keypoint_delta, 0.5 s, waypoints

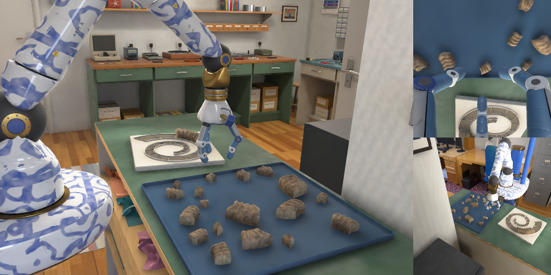R 27 356 930, 0 100 0, -99 0 14, 64, tips 0 -40 146, 34 20 147, -34 20 147. Base. Camera 441, 1 32 95, 100 -2 0

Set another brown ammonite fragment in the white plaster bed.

R563509315495501467505501527t500500500i500500500m500500500 B500500500
